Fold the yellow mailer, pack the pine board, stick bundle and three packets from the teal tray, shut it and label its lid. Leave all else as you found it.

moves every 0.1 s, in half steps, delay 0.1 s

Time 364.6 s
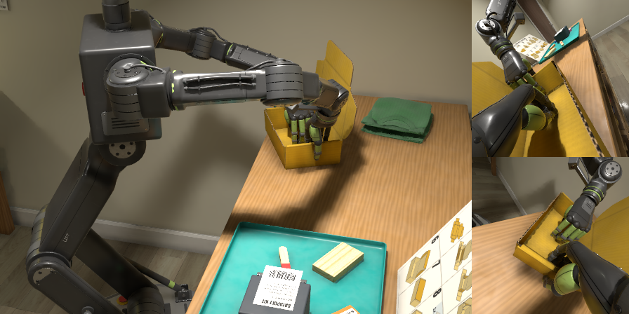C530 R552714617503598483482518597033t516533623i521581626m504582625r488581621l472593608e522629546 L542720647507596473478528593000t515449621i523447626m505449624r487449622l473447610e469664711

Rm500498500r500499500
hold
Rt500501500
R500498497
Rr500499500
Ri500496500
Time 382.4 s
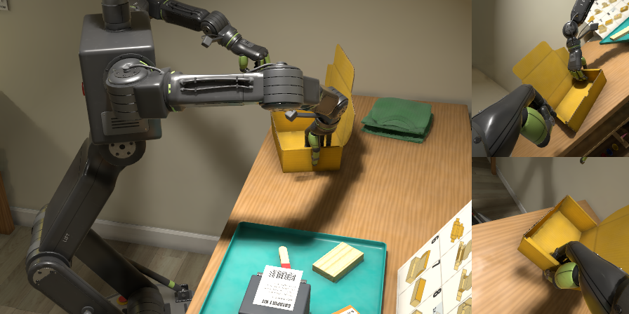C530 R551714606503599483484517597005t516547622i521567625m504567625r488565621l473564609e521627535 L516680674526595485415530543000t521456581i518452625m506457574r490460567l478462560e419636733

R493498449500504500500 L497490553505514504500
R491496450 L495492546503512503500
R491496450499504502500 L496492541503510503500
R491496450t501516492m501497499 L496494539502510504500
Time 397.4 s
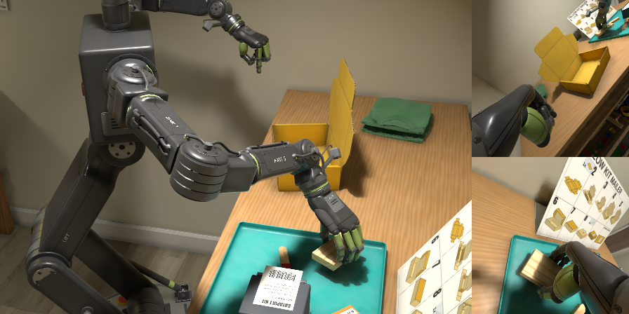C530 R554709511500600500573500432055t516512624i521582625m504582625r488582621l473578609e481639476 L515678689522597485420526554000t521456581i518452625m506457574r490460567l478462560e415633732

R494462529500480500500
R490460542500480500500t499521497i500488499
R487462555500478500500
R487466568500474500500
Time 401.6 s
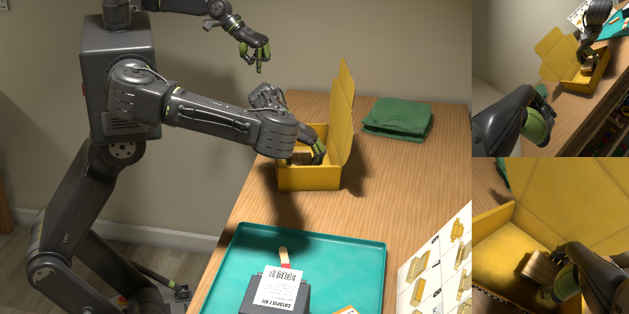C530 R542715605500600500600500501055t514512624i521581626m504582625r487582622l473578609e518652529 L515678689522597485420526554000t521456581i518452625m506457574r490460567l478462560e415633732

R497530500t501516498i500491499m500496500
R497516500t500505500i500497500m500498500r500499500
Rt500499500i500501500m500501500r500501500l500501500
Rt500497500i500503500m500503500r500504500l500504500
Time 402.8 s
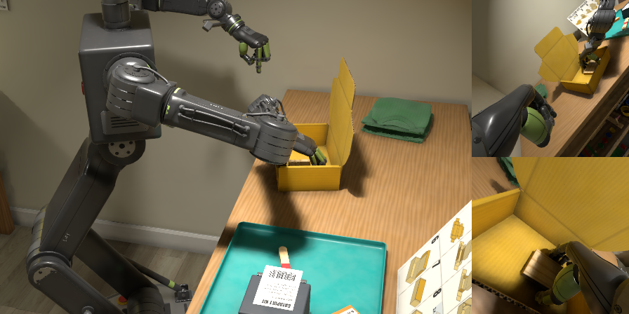C530 R542719606501600500600499501076t515501624i521591626m504593625r488590622l473588609e517654530 L515678689522597485420526554000t521456581i518452625m506457574r490460567l478462560e415633732

Rt500519500i500494500m500494500
R498498496t501522499i499491500m500493500
R500484494t501515500
R500466494t500490500i500504500m500502501
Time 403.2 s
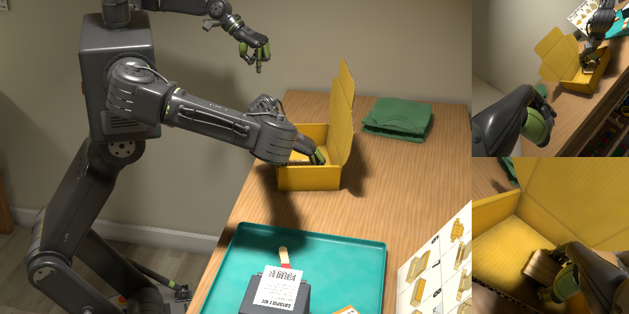C530 R542719605500600500600500501056t516515624i521586626m504587625r488590622l473588609e517653529 L515678689522597485420526554000t521456581i518452625m506457574r490460567l478462560e415633732

R498452499t499486500
R497448500t499486499i501504500
R495446496t500495500i500501500e507468498
R495442490t500501500e507462492
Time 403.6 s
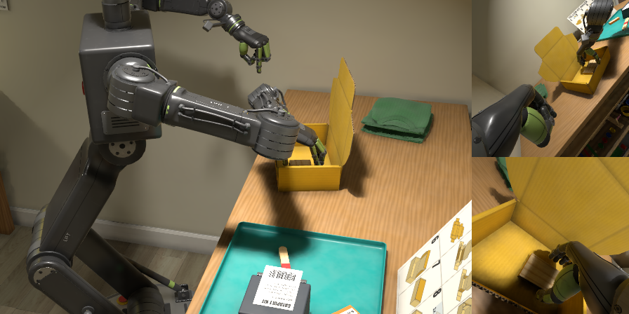C530 R541708605501600500600499501073t515501624i521590626m504589626r488590622l473588609e519648528 L515678689522597485420526554000t521456581i518452625m506457574r490460567l478462560e415633732

R496440478
R496442462t500504500i500497500m500498500r500498500l499502500
R495460445t500505500i500498500m500498499
R493480431i500497500m500496500r500496500l500499500
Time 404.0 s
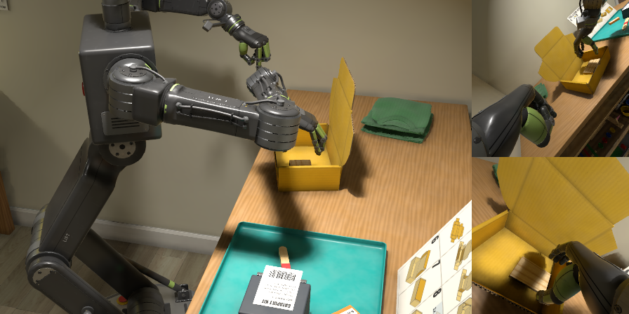C530 R541696598501600500600499501067t515506624i521588626m504588626r488589622l472589609e517641520 L515678689522597485420526554000t521456581i518452625m506457574r490460567l478462560e415633732

R491490413t500503500i500499500m500499500l500498500
R490494399t500509500i500495500m500497500r500496500l500496500e453486404
R488496392t500501500i501500500m500499500l500498500e440484398
R488496395500498500500t500507500i500497500m500497500r500496500l500497500e430486403
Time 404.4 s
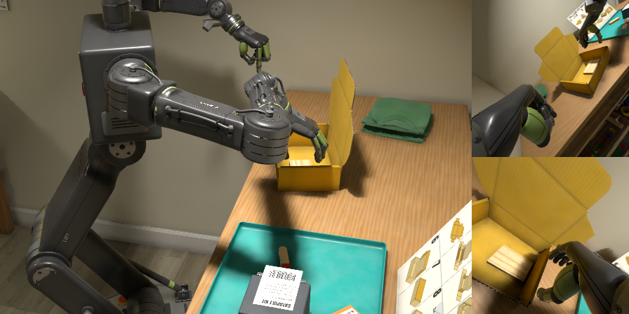C530 R539695577501600500600499501057t515512625i521585626m504585625r488584622l473585609e507639499 L515678689522597485420526554000t521456581i518452625m506457574r490460567l478462560e415633732

R485500398500496500500t500500499i500497500m500496500
R483500398500496497500t500505500i500497500m500499500r500497500l500497500
R479502395500496497500t499500500i500496500m500496500r500498500
R477504395t500504500i500498500m500499500r500497500l500498500
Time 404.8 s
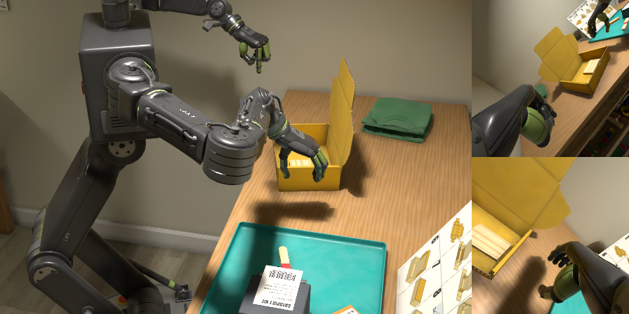C530 R536695557502600500600498503053t515515624i521582626m504583626r488581622l473583609e486637479 L515678689522597485420526554000t521456581i518452625m506457574r490460567l478462560e415633732

R477502398498498499500t501510499i500495499m500496499
R479500405500496497500t500502500i500499500m500499500r500497500l500497500
R479500414t500506499i500495499m500497499l500498500
R483502419501498498500t500499500i500499500m499500500l500498500
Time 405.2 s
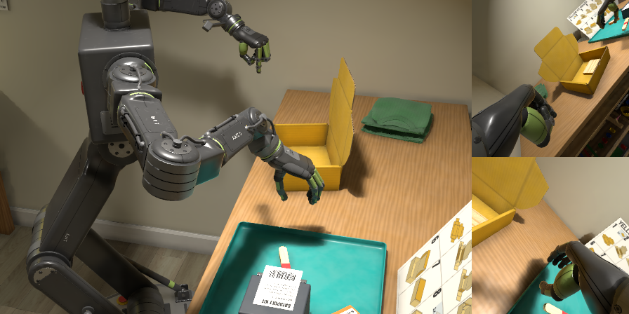C530 R530696533503600500600497506044t515520624i521578625m504579625r488578622l473580609e461634468 L515678689522597485420526554000t521456581i518452625m506457574r490460567l478462560e415633732

R485506426t500504500i500497500m500499500r500499500e418494485
R484512433t500498500i500500501r500499500
R484516442t500496500i500499500m500497500
R488518447
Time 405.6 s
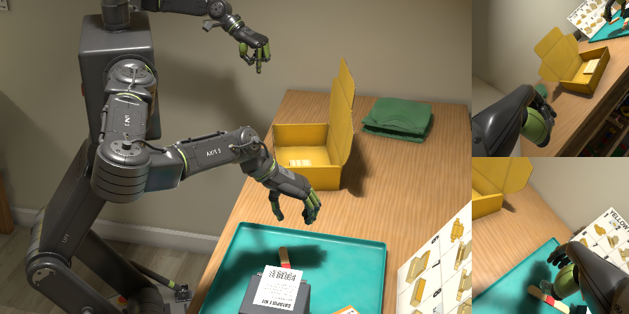C530 R527699518504600501600496507042t515520624i521576626m504578625r488577622l473579609e445632466 L515678689522597485420526554000t521456581i518452625m506457574r490460567l478462560e415634733

R491518452t500497501
R490518457t500500501m500501500r500499500l500499500
R490516460t500505500i500498500m500499500e473498501
R490514465t500501500i500499500e476500500
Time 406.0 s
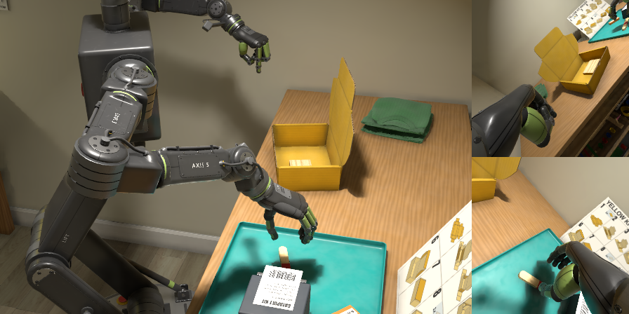C530 R525702509504600500600496507043t515518625i521576625m504577625r488576622l473579609e438630466 L515678689522597485420526554000t521456581i518452625m506457574r490460567l478462560e415633732

R494506479
Ri500501500
hold
hold
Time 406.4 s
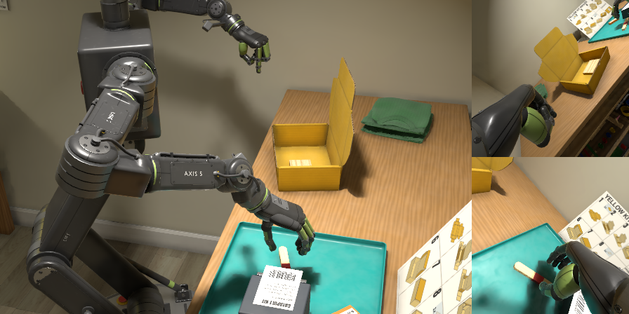C530 R524704505504600501600496506041t515519624i521575625m504575625r488576622l473578609e436630466 L515678689522597485420526554000t521456581i518452625m506457574r490460567l478462560e415632732

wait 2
R502500501
hold
R500500503
hold
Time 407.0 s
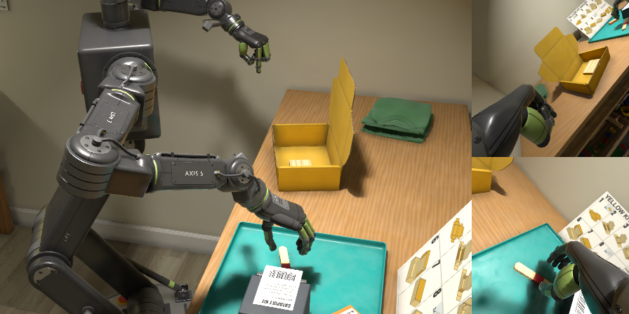C530 R524704505504600500600496506041t515519624i521575625m504575625r488576622l473578609e437630466 L515678689522597485420526554000t521456581i518452625m506457574r490460567l478462560e415632732

hold
hold
R498508499i500499500l500499500
R498520499t500501500i500501500r500498500l500498500
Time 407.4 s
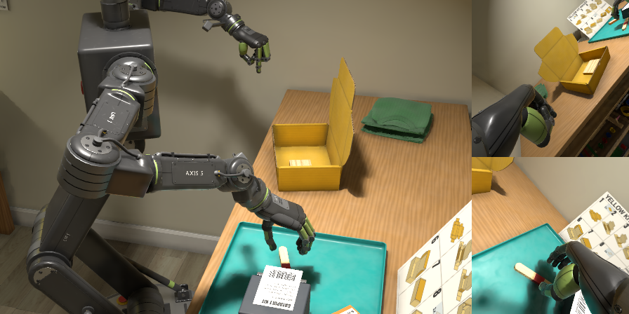C530 R524705506504600501600496507041t515519624i521575625m504575625r488576622l473578609e437630466 L515678689522597485420526554000t521456581i518452625m506457574r490460567l478462560e415632732

R500530500t500506499i500498500m500499500
R500536500t500502500m500498500r500498500l500498500
R502540501t500505499m500499500
R500540500t500499500i500498500m500498500r500499500
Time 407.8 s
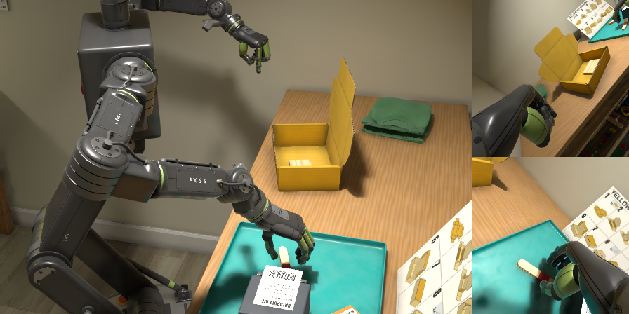C530 R524713506504600501600496506036t515522624i521573625m504574625r488574622l473576609e441631466 L515678689522597485420526554000t521456581i518452625m506457574r490460567l478462560e415632732

R500532500t500503500i500499500m500499500l500499500
R500522500t500498500i500501500m500501500
R499510502i500500501m500499500
Rt500498500
